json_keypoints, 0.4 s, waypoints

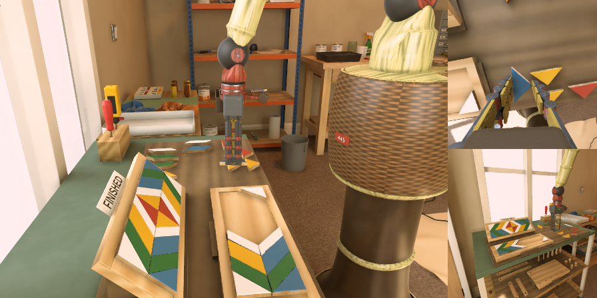R 519 -64 81, 0 -1 -100, -38 -93 1, 38. Base. Camera 837 759 445, -31 -88 -37, -94 34 -1
{"arm": {"points": [519.5, -62.9, 201.0, 530.0, -37.6, 80.6, 508.1, -91.3, 81.4]}, "base": [0.0, 0.0, 0.000]}

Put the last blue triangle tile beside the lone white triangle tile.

{"arm": {"points": [567.0, 21.5, 199.4, 563.2, 46.4, 79.4, 570.9, -3.3, 79.4]}, "base": [0.1, 0.1, 0.000]}
